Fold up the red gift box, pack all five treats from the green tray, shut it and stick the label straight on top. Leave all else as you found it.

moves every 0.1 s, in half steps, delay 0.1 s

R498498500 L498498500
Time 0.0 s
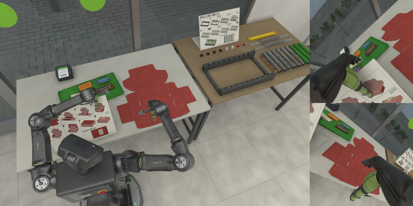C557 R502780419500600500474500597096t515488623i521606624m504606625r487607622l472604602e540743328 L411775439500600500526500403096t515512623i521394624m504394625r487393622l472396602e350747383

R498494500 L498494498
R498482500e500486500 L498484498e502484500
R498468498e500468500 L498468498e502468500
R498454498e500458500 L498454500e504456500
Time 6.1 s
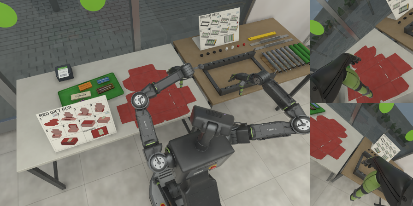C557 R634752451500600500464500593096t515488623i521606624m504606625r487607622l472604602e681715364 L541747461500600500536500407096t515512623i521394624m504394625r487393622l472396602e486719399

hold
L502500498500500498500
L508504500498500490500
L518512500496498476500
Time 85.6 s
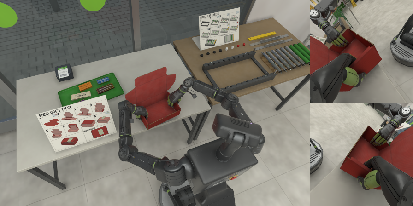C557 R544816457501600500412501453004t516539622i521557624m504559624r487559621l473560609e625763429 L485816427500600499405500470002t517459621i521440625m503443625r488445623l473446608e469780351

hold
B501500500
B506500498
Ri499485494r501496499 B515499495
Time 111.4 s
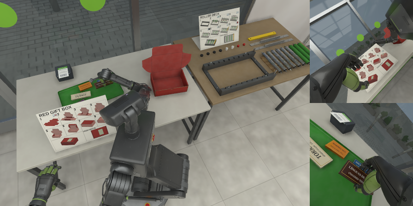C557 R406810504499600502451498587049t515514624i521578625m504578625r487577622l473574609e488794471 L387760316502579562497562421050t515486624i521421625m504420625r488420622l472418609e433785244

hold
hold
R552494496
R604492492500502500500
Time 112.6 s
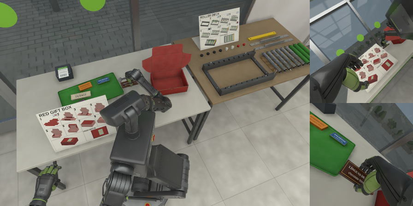C557 R462805501499600502460498592049t515514624i521578625m504578625r487577622l473574609e523800447 L387760316502579562497562421050t515486624i521421625m504420625r488420622l472418609e433785244

R624480500500510500500e554490436
R624480502500510498500
R622486508500512498500
R620492516500512498500
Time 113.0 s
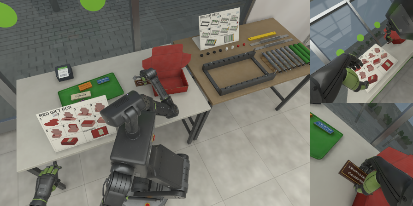C557 R489800502499600502467498594049t515514624i521578625m504578625r487577622l473574609e535799433 L387760316502579562497562421050t515486624i521421625m504420625r488420622l472418609e433785244

R618494526500512498500
R620496532500512500500
R624500538500510500500
R620512538500510498500
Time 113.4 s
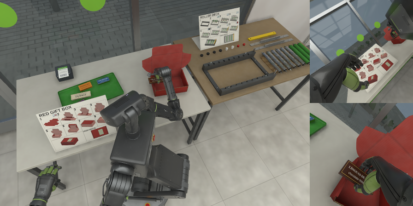C557 R515800507499600502475498597049t515514624i521578625m504578626r487577622l473574609e541795425 L387760316502579562497562421050t515486624i521421625m504420625r488420622l472418609e433785244

R574550526
R524588512500504498500
R496598504
R490584500
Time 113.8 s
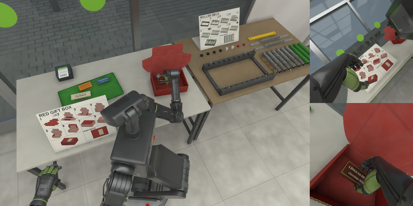C557 R529813512499600502479498598049t515514624i521578625m504578626r487577622l473574609e541796422 L387760316502579562497562421050t515486624i521421625m504420625r488420622l472418609e433785244

R492562498
R496544498t500514498i499492499m501494498
R498522500t500505500i500497500m500498500r500499500
R498506500t500499500i500501500m500501500r500501500l500501500
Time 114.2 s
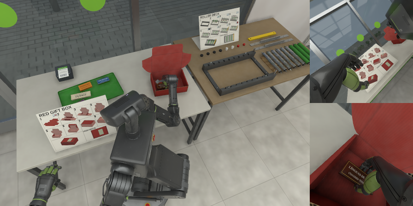C557 R528825512500600502479498598049t515514624i521578625m504578625r487577622l473574609e536801417 L387760316502579562497562421050t515486624i521421625m504420625r488420622l472418609e433785244

R498500498t500497500i500503500m500504500r500504500l500504500
R498494498t500496500i500505500m500505500r500506500l500506500
R498468498t500495500i500506500m500506500r500508500l500509500e504494508
R498436500t500497500i500504500m500504500l500507500e514484520
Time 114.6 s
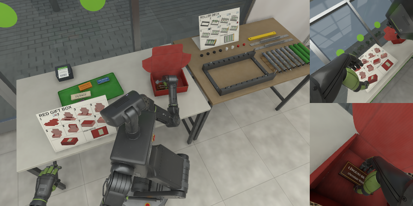C557 R528825511500600502479498598057t515510624i521582626m504582626r487582622l473579610e536802417 L387760316502579562497562421050t515486624i521421625m504420625r488420622l472418609e433785244

R500402502t500499500i500501500m500502500r500503500
R496386502l500504500
R462408492
R422446480500498500500
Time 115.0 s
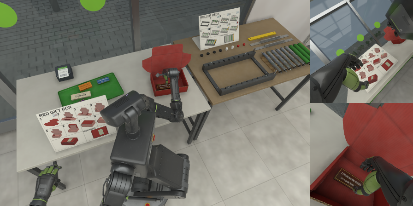C557 R527804511500600502480498598062t515508624i521585626m504585626r487586622l473587610e541795423 L387760316502579562497562421050t515486624i521421625m504420625r488420622l472418609e433785244

R394476472
R382490470498498500500
R380498470
R380502474500496502500
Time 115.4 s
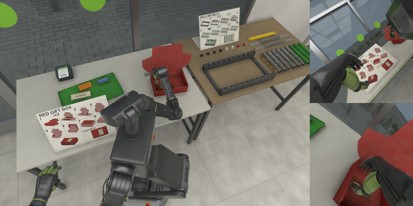C557 R505799505500600502478498598062t515508624i521585626m504585626r487586622l473588610e540796427 L387760316502579562497562421050t515486624i521421625m504420625r488420622l472418609e433785244

R378506480
R378508486
R376514490498498500500
R374518492
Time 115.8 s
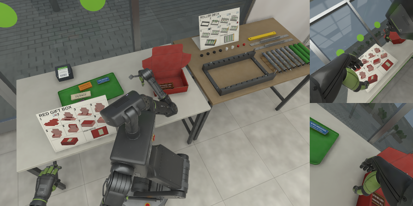C557 R479801501500600502477498597062t515508624i521585626m504585626r487586622l473588610e533799437 L387760316502579562497562421050t515486624i521421625m504420625r488420622l472418609e433785244

R374520496500496500500
R376518500
R376514498
R378508494500498500500
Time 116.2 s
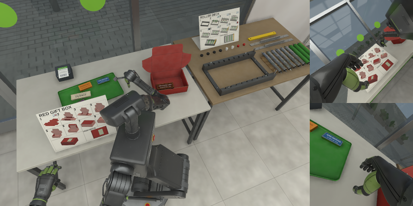C557 R452806501500600502475498597062t515508624i521585626m504585626r487586622l473588610e520800452 L387760316502579562497562421050t515486624i521421625m504420625r488420622l472418609e433785244

R376508492
R376508490500496502500
R376504488
R378500484
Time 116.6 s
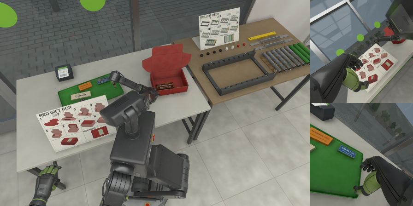C557 R426807499500600502474498596062t515508624i521585626m504585626r487586622l473588610e501797466 L387760316502579562497562421050t515486624i521421625m504420625r488420622l472418609e433785244

R378498480
R376498474
R376498468500496502500
R376500464
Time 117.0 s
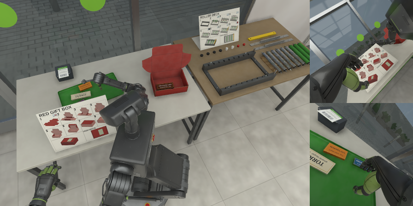C557 R399807495500600502474498596062t515508624i521585626m504585626r487586622l473588610e477794471 L387760316502579562497562421050t515486624i521421625m504420625r488420622l472418609e433785244

R378498464
R380496464
R380494466
R388494468498496502500
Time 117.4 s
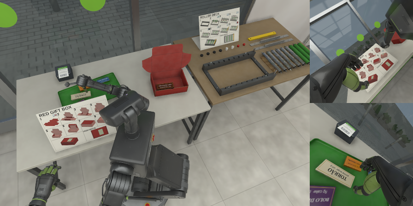C557 R373807489500600502473498596062t515508624i521585626m504585626r487586622l473588610e453792465 L386760316502579562498562421050t515486624i521421625m504420625r488420622l472418609e433785244

R430494478
R476498490
R498500496500498502500
hold
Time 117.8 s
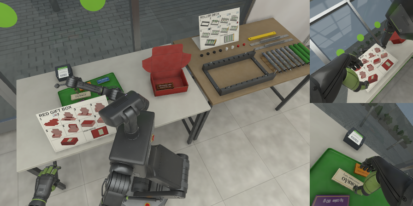C557 R361806486500600502472498596062t515508624i521585626m504585626r487586622l473588610e439788459 L386760316502579562498562421050t515486624i521421625m504420625r488420622l472418609e433785244

R502506498
R504540498
R506572496e524524496
R506572496
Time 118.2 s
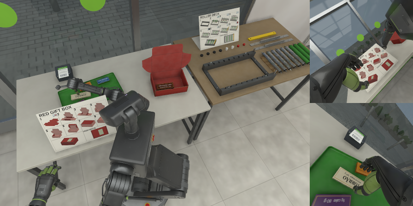C557 R361812485500600502471498596062t515508624i521585626m504585626r487586622l473588610e440789458 L386760316502579562498562421050t515486624i521421625m504420625r488420622l472418609e433785244

R504552498
R502540496
R500534496t500506500i500495500m500495500r500495500l500496500
R500518498l500491500
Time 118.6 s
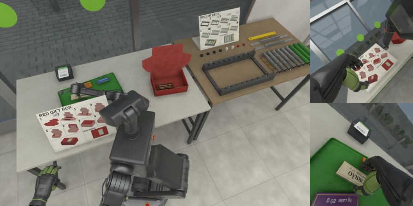C557 R361824485500600502471498596062t515508624i521585626m504585626r487586622l473587610e444793457 L386760316502579562498562421050t515486624i521421625m504420625r488420622l472418609e433785244

Rt500511500i500490500m500490500r500490500l499490499
Rt500511500i500488500m500488500r500488500l499491499
R502498500t500511500i500488500m500487500r500488500l500490500
R502500500t500504499i500499499m500500499r500499500l500498500
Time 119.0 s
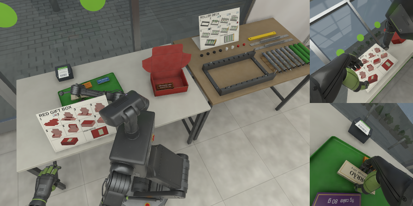C557 R361825485500600502471498596046t515514625i521575626m504575626r487574622l472575609e444794456 L386760316502579562498562421050t515486624i521421625m504420625r488420622l472418609e433785244

Rt501512498i500498498m500501498r501499499
Rt501520496i500495498m500500498r501501499
R500500502r501498499
Rt500519497i499490499m500495499r500498500l500499500
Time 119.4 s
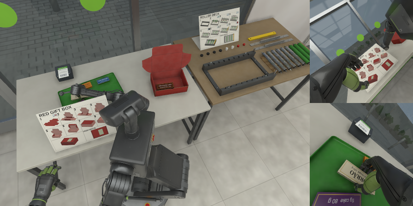C557 R361825484500600502471498596045t516516624i521577625m504577625r487575622l472574609e444794456 L386760316502579562498562421050t515486624i521421625m504420625r488420622l472418609e433785244

R502494500t500518497m500494499r500498500
R502476500
R500452500l500499500
R500424500
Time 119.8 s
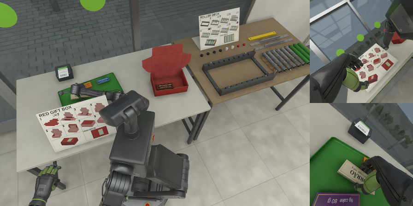C557 R361823485500600502471498596045t516517624i521577625m504577625r487576622l472573609e444794456 L386760316502579562498562421050t515486624i521421625m504420625r488420622l472418609e433785244

R502412498
R504440498
R502476500
hold
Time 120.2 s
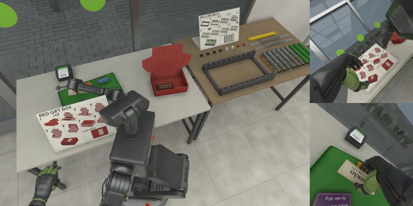C557 R361809484500600502471498596045t516517624i520577625m504577625r487575622l472572609e441789458 L386760316502579562497562421050t515486624i521421625m504420625r488420622l472418609e433785244

hold
R556500510
R608500520500502500500t499517497i500489498m501494499
R630498528e612524550
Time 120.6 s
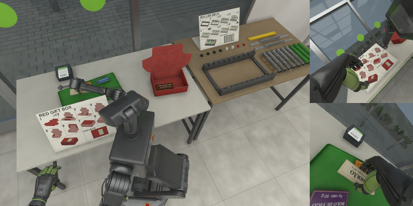C557 R368810486500600502471498596045t516517624i520577625m504577625r487575622l472572609e444791460 L386760316503579562498562421050t515486624i521421625m504420625r488420622l472418609e433785244

R626494528
R626494530
R626492530500502498500
R630492530
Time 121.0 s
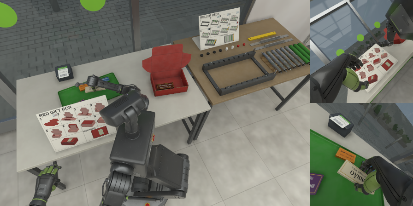C557 R395809492499600502472498596045t515517624i521576625m504577626r487575622l472572609e468795469 L387760316502579562498562421050t515486624i521421625m504420625r488420622l472418609e433785244

R632494530
R634494528
R632492526500502500500
R630488518
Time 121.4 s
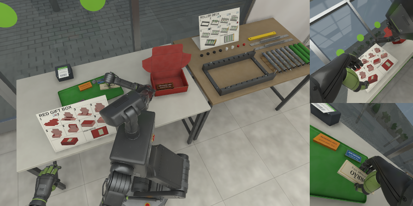C557 R422808498499600502473498596045t514517624i521576625m504577626r487575622l472572609e495795469 L387760316502579562497562421050t515486624i521421625m504420625r488420622l472418609e433785244

R630486510500502498500
R630486504
R630486502500504498500e588506428
R628482504
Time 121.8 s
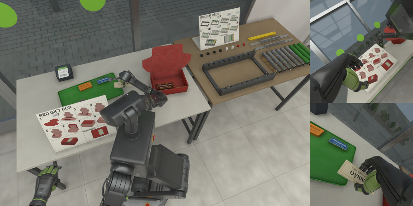C557 R450805500499600502474498597045t514517624i521576625m504577626r487575622l472572609e516798457 L387760316502579562497562421050t515486624i521421625m504420625r488420622l472418609e433785244

R628478508
R626480510500502498500
R626484510500504498500
R624484512
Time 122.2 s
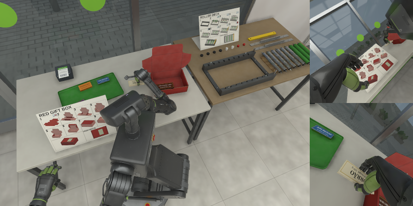C557 R477801501499600502476498597045t514517624i521576625m504577626r487575622l472572609e531798441 L387760316502579562497562421050t515486624i521421625m504420625r488420622l472418609e433785244

R624484516500502498500
R622488522500502498500
R618492528500504500500t502518497i500490499
R618492534
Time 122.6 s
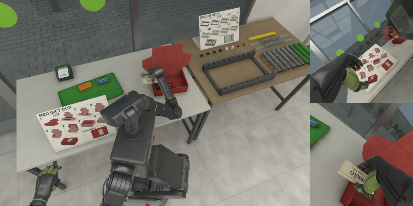C557 R504799505499600502477498597045t514517624i521576625m504577626r487575622l472572609e539796429 L387760316502579562497562421050t515486624i521421625m504420625r488420622l472418609e433785244

R614498536500502498500
R588536528500502498500
R554576516
R522592506
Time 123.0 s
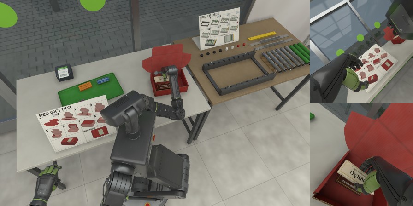C557 R526804511499600501479499598045t515517624i521577626m504577626r487574622l472572609e544792425 L387760316502579562497562421050t515486624i521421625m504420625r488420622l472418609e433785244

R502586500
R496568498
R496548498t501513498i500492499m500495499
R498522500t500504500i500497500m500498500
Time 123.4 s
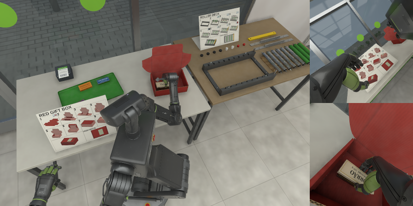C557 R528820512499600502479498598045t515517624i521577626m504577626r487574622l472572609e539799418 L387760316502579562497562421050t515486624i521421625m504420625r488420622l472418609e433785244

R498504500t500499500i500501500m500501500r500501500l500501500
R498500500t500497500i500503500m500503500r500504500l500504500
R498496500t500496500i500505500m500505500r500506500l500506500
R498470502t500493500i500507500m500507500r500510500l501511500
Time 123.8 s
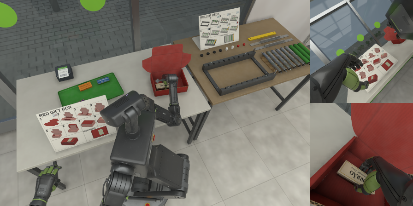C557 R528822511500600502479498598050t515514624i521579626m504579626r488576621l472575609e538800417 L387760316502579562497562421050t515486624i521421625m504420625r488420622l472418609e433785244

R498432502t500495500r500509500
R502396502i500502499m500503499r500505500
R494384500m500500499l500503500
R444422486500496500500l499503500
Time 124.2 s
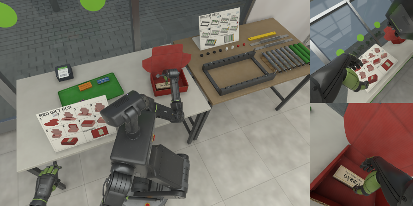C557 R528806512500600502479498598061t515509624i521584625m504585625r487585621l473585609e542795421 L387760316502579562497562421050t515486624i521421625m504420625r488420622l472418609e433785244

R390474470500494500500
R368498466500494500500
R370500470500492500500t500499500i500502500m500502500r500501500l500501500e472522530
R374498476498492500500e470518542
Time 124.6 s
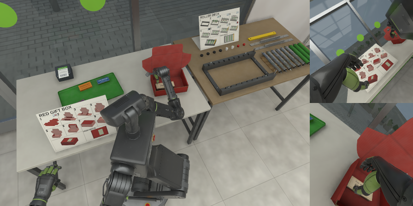C557 R506800506500600503475498597061t515508624i521584625m504585625r487585621l472587609e542793426 L387760316502579562497562421050t515486624i521421625m504420625r488420622l472418609e433785244

R378498482498492500500l500501500
R378504496500492500500r500501500
R376512510500492502500
R374514520500492502500
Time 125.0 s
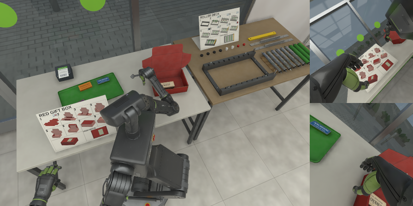C557 R480801504500600502470498595064t515508624i521586625m504586625r487586621l472589609e535796437 L387760316502579562497562421050t515486624i521421625m504420625r488420622l472418609e433785244

R376516524500492500500t500498500i500502500m500502500r500502500l500501500
R376518526500492500500
R376516528500492502500l500501500
R378514528500492502500e434478572
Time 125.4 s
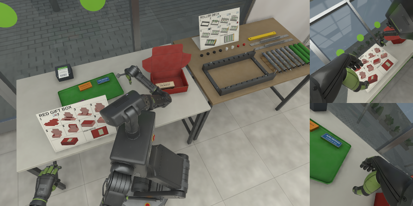C557 R453804509500600502464499593067t515506624i522588625m504588625r487588621l472590609e523795454 L387760316502579562497562421050t515486624i521421625m504420625r488420622l472418609e433785244

R380514528500492500500
R378510520500492502500
R374506510500492502500
R370504496502494502500
